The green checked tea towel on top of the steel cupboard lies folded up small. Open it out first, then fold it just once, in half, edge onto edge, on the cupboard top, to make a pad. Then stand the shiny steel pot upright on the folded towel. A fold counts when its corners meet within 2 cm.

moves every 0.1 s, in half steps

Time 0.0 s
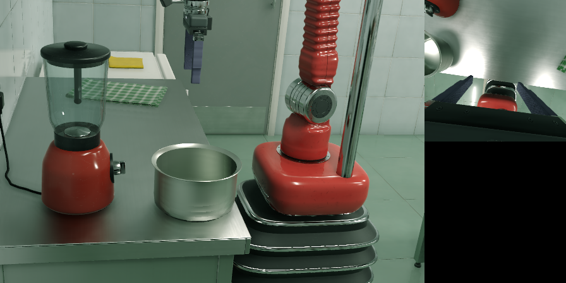C522 R492615656499600500483500598128

R500498500
R495500516500506500500
R483506539500516500500
R470510568500526500500
R462516587500534500500
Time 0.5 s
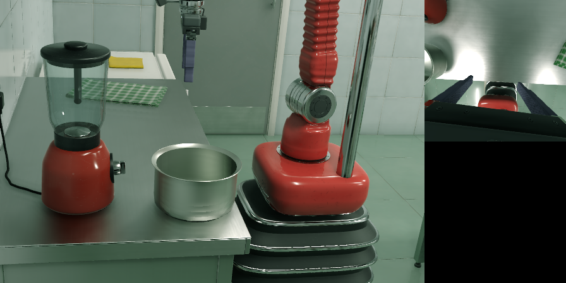C522 R487616665500600500495500600128

R458516597500538500500
R455518601500540500500
R455516601502540500500
R455516601502540500500
R455516601502540500500
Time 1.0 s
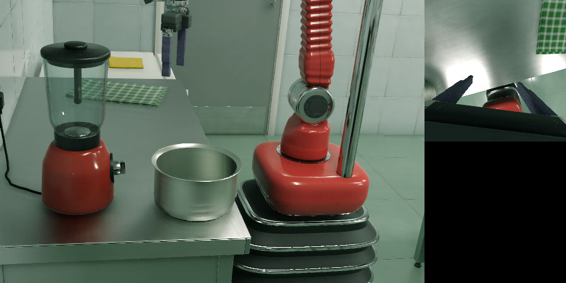C522 R476621690500600499529501596128

R455518601502540500500
R455518601502540500500
R455518601502540500500
R455518601502540500500
R455518601504540500500
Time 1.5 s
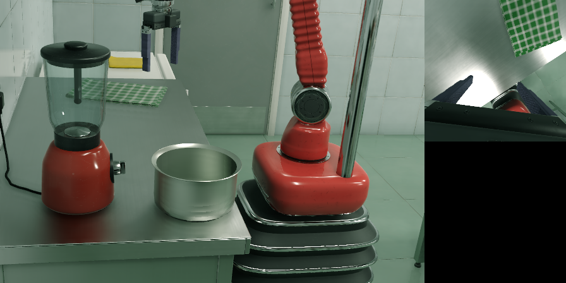C522 R466626713500600499558501582128

R455518601502540500500
R455516601502540502500
R455516599502540502500
R455518599502540500500
R455518601502540500500
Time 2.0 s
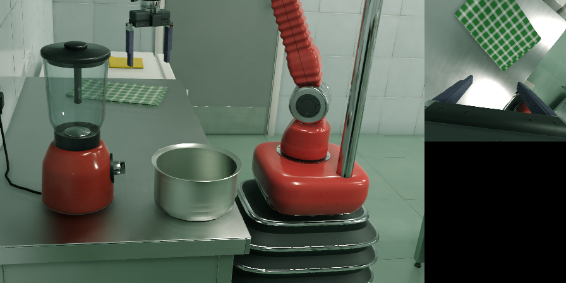C522 R454631740501600499584500554128

R457518601502540500500
R456520597502540500500
R454528590502540500500
R451542580502538502500
R448556570502538502500
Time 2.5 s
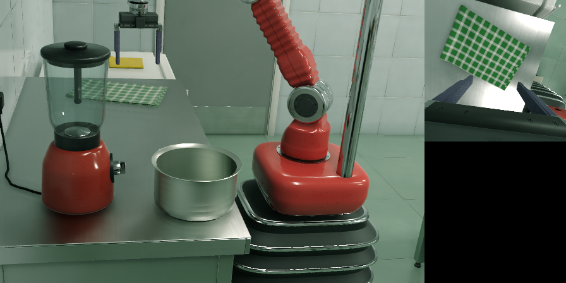C522 R442639763500600500598500522128

R445572559502540500500
R443580555502540500500
R450574546500536502500
R459560535500528502500
R474538522502518502500
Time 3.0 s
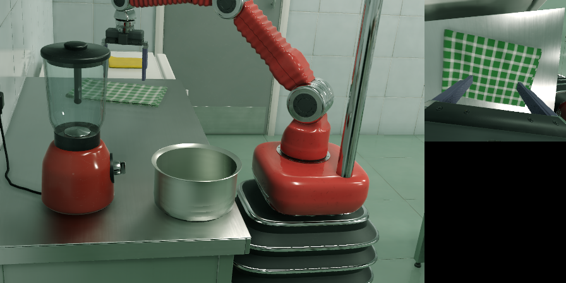C522 R430657774501600499600499492128

hold
hold
hold
hold
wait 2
R502496500
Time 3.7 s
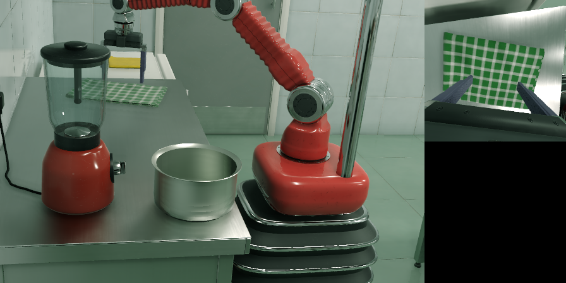C522 R429658775500600500600500490128

hold
hold
hold
R492512505
R485526509
R481536510
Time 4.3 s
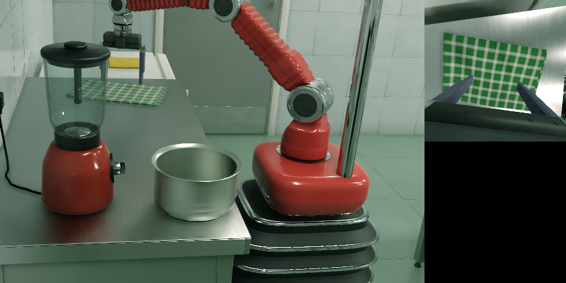C522 R427660776500600500600500490128

R483530511
R489518507
R496506504
R500496500500500500500
hold
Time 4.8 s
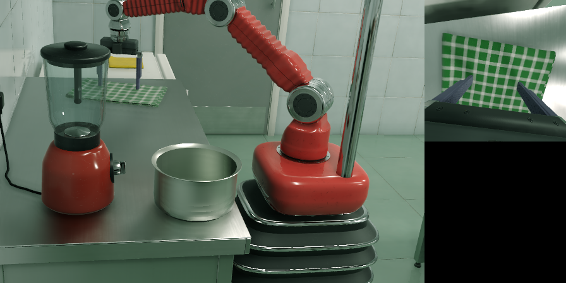C522 R425665777500600500600500490128

hold
R500500500
R500502500
R500506500
R502506500
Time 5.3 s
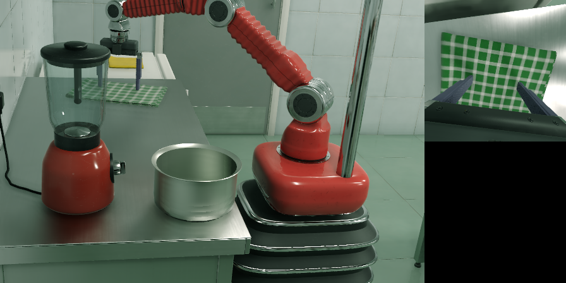C522 R425666777500600500600500490128

R502508500
R500506500
R500506500
R500506500
R502508500
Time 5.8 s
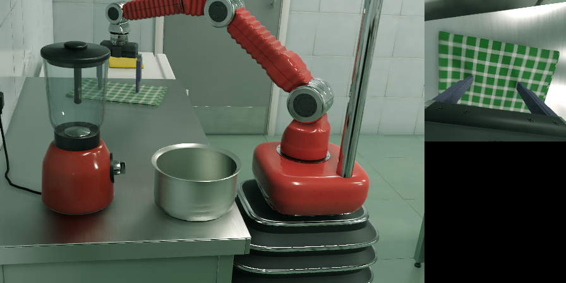C522 R425668777500600500600500490128

R502508500
R502508500
R500506500
R500498500
hold
